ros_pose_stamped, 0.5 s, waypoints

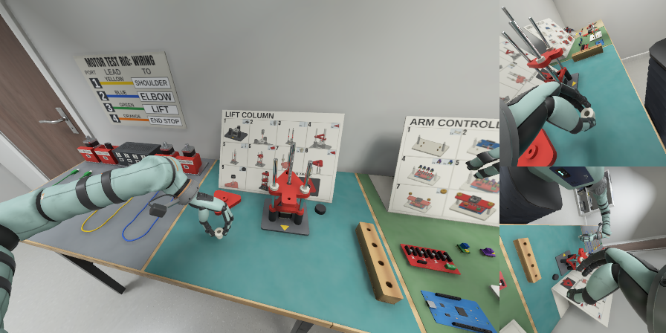R 468 -297 292, 41 11 -91, -28 96 0, 36, tips 13 15 104, 20 63 105, 5 63 105. L 406 171 77, -30 -15 -94, -46 89 0, 18, tips 13 -24 104, 21 -54 105, 5 -55 105. Base. Camera 189 21 465, 77 20 -60, 22 -97 -5
right_pose: {position: {x: 0.4682, y: -0.2967, z: 0.2924}, orientation: {x: -0.136, y: 0.967, z: 0.029, w: 0.215}}
right_gripper: {position: 0.0358}
right_thumb: {thumb_x: 0.0127, thumb_y: 0.0149, thumb_z: 0.1043}
right_index: {index_x: 0.0197, index_y: 0.0633, index_z: 0.1048}
right_middle: {middle_x: 0.0050, middle_y: 0.0633, middle_z: 0.1052}
left_pose: {position: {x: 0.4056, y: 0.1709, z: 0.0770}, orientation: {x: 0.234, y: -0.957, z: 0.039, w: 0.168}}
left_gripper: {position: 0.0176}
left_thumb: {thumb_x: 0.0129, thumb_y: -0.0242, thumb_z: 0.1044}
left_index: {index_x: 0.0207, index_y: -0.0537, index_z: 0.1055}
left_middle: {middle_x: 0.0054, middle_y: -0.0551, middle_z: 0.1054}
base: {forward: 0.0000, left: 0.0000, turn_left: 0.000}

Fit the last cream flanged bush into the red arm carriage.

right_pose: {position: {x: 0.4691, y: -0.2971, z: 0.2918}, orientation: {x: -0.136, y: 0.967, z: 0.029, w: 0.215}}
right_thumb: {thumb_x: 0.0124, thumb_y: 0.0144, thumb_z: 0.1043}
left_pose: {position: {x: 0.5249, y: 0.1094, z: 0.2173}, orientation: {x: 0.235, y: -0.956, z: 0.040, w: 0.169}}
left_gripper: {position: 0.0026}
left_thumb: {thumb_x: 0.0136, thumb_y: -0.0327, thumb_z: 0.1022}
left_index: {index_x: 0.0199, index_y: -0.0494, index_z: 0.1044}
left_middle: {middle_x: 0.0052, middle_y: -0.0510, middle_z: 0.1040}
base: {forward: -0.0001, left: 0.0000, turn_left: 0.000}
